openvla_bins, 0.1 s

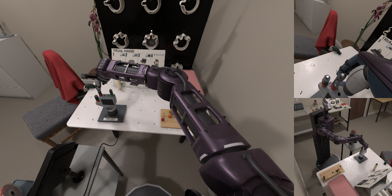R -261 -50 596, -30 74 60, -38 -67 64, 10, tips 14 26 104, 20 48 105, 6 49 105, -9 36 47, -18 35 43. Base. Head -14 46. Camera 614, 0 -70 -72

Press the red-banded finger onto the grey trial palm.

128 126 126 128 128 128 0 128 128 128 128 128 128 128 128 128 128 128 128 128 128 128 128 128 128 128 128
